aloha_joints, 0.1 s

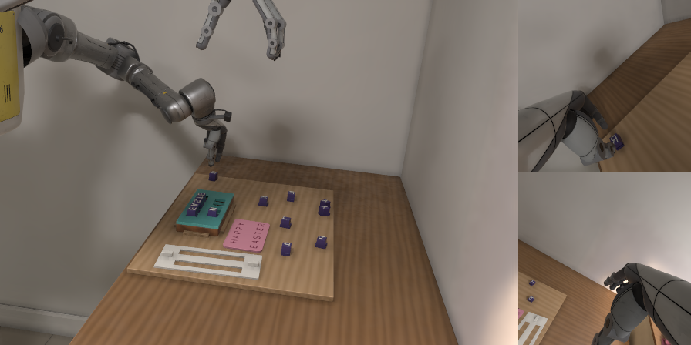R joints 103 40 -56 84 -108 98 -118, 630 6 1321, 0 0 -100, 100 0 0, 104, tips 9 -10 133, 25 112 135, 7 113 135, -11 113 131. L joints -8 76 -17 126 34 -101 125, 406 585 917, 0 -1 -100, -4 -100 1, 15, tips 15 -29 134, 17 -73 136, 6 -47 81, -11 -43 71. Torso joints 781. Base. Camera 901 -885 1431, -22 92 -33, 96 27 9
[-0.133, 1.328, -0.296, 2.202, 0.597, -1.759, 2.184, 0.14, 0.015, -0.029, 0.134, 0.017, -0.073, 0.136, 0.006, -0.047, 0.081, -0.011, -0.043, 0.071, 1.799, 0.695, -0.986, 1.461, -1.889, 1.709, -2.055, 1.00, 0.009, -0.010, 0.133, 0.025, 0.112, 0.135, 0.007, 0.113, 0.135, -0.011, 0.113, 0.131, 0.781, 0.000, 0.000, 0.000]

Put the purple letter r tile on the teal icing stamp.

[-0.111, 1.297, -0.330, 2.168, 0.577, -1.774, 2.200, 0.15, 0.015, -0.029, 0.134, 0.016, -0.072, 0.136, 0.006, -0.047, 0.081, -0.011, -0.043, 0.071, 1.798, 0.695, -0.986, 1.461, -1.888, 1.709, -2.055, 1.00, 0.009, -0.010, 0.133, 0.025, 0.112, 0.135, 0.007, 0.113, 0.135, -0.011, 0.113, 0.131, 0.781, 0.000, 0.000, 0.000]
